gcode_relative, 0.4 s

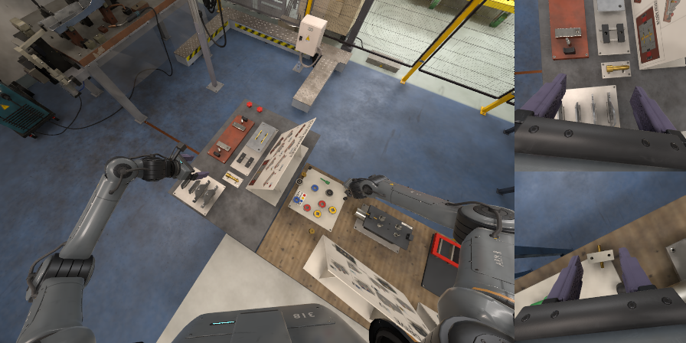R 429 -521 45, 27 -35 -90, -79 -61 0, 54. L 524 229 249, 37 -41 -83, -77 -64 -3, 94. Camera 216 -4 931, 36 -3 -93, -8 -100 0

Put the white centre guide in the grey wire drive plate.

T1 G91 G1 X2.7 Y-4.1 Z-11.1
